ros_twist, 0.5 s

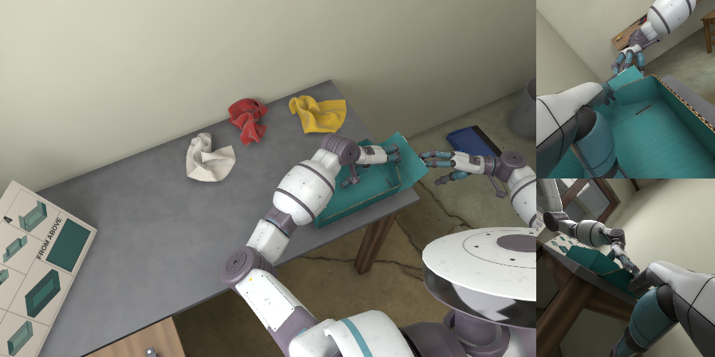R 666 -374 705, 33 69 -64, 29 58 77, 119, tips 21 -14 152, 30 130 153, 6 131 155. L 702 -159 746, 2 -10 -99, -16 98 -10, 119, tips 21 45 130, 30 -158 132, 6 -159 132. Base. Camera 47 354 2007, 51 -12 -85, -29 -96 -4

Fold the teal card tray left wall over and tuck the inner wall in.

right_twist: {linear: {x: 0.000, y: 0.000, z: 0.000}, angular: {x: 0.00, y: 0.00, z: 0.00}}
right_gripper: {position: 0.119}
right_thumb: {thumb_x: 0.000, thumb_y: 0.000, thumb_z: 0.000}
right_index: {index_x: 0.000, index_y: 0.000, index_z: 0.000}
right_middle: {middle_x: 0.000, middle_y: 0.000, middle_z: 0.000}
left_twist: {linear: {x: -0.002, y: 0.015, z: 0.010}, angular: {x: -0.02, y: 0.00, z: 0.00}}
left_gripper: {position: 0.119}
left_thumb: {thumb_x: 0.001, thumb_y: -0.031, thumb_z: 0.020}
left_index: {index_x: 0.000, index_y: 0.025, index_z: 0.014}
left_middle: {middle_x: 0.000, middle_y: 0.017, middle_z: 0.008}
cmd_vel: {linear: {x: 0.000, y: 0.000}, angular: {z: 0.000}}
